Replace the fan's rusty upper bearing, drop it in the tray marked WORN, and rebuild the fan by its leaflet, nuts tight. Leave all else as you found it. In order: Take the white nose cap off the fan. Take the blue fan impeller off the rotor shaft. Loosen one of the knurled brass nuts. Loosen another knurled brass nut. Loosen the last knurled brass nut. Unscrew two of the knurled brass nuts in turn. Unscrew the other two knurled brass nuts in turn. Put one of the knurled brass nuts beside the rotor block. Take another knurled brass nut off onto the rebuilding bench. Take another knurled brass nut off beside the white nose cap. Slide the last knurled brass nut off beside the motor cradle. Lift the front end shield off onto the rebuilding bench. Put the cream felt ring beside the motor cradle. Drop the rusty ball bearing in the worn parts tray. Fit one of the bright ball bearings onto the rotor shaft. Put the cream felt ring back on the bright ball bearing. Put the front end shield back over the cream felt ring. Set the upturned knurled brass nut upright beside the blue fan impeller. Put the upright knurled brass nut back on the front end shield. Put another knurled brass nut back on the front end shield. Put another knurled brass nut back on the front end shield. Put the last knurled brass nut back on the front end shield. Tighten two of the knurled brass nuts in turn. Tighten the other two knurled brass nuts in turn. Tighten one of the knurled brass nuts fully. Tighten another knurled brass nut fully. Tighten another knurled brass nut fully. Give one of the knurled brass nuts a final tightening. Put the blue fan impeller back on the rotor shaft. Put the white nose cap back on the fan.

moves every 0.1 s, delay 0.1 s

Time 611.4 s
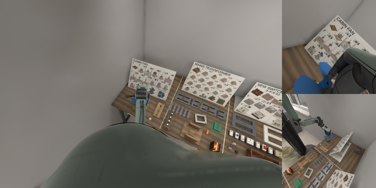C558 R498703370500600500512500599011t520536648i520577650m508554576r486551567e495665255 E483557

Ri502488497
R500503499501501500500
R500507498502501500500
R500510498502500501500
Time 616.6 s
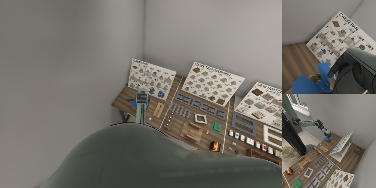C558 R498711369499600503511497599026t520524649i520588650m508552589r486548579e495665252 E483557

R521493472499479500500t500501500i500500501
R524495469499477500500i500501500
R524496469499476500500t500505499i500495499m500500499r500500499
R524499470499475499500t500499500i500499500m500501500r500500501
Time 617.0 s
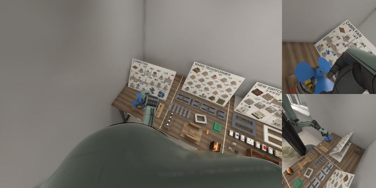C558 R506707358499600502483498599023t520527648i520587650m508552589r486548579e495666247 E483557

R522504472498473499500t499500500
R520509475498474500500r500500501
R516516480499483500500i499500500
R512522485499492500500t501510498i501490498m500500499r500500498
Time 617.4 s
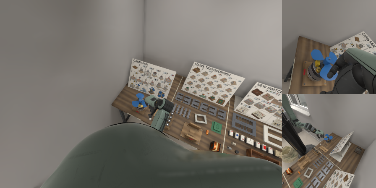C558 R516708346500600501447499585023t519527648i520586650m508553589r486548580e497666247 E483557

R508526490t500501500i500498500m499500501r500500499
R504528494499499499500t501507499i501493499m500500499r500500499
R501529497t499496501i499504501m500500501
R500529499t500497501r500500501
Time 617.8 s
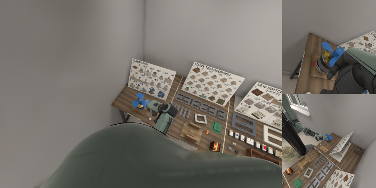C558 R519719341500600501440499580016t520532648i520581650m508553589r486548579e497666246 E483557

R500529500
R500529500i500501500
R500528500
R500526499
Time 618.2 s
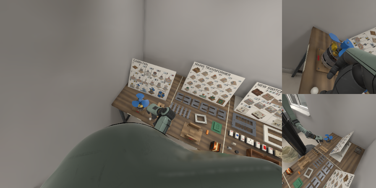C558 R519732341500600500440500580020t520529649i520583650m508553589r486548580e497666247 E483557

R500518499
R500510500
R500504500500500500500
R500501500
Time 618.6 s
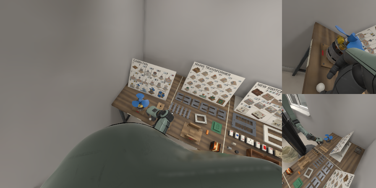C558 R519741341500600500440500580020t520529649i520583650m508553590r486548580e498666247 E483557

hold
hold
R499506500
R498512499
R498513499
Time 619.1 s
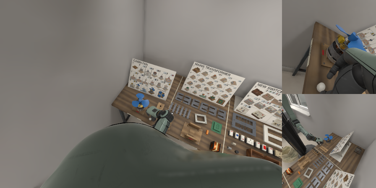C558 R519742341500600500440500580020t520529649i520583650m508553590r486548580e498666248 E483557

R499510499
R500505500
hold
hold
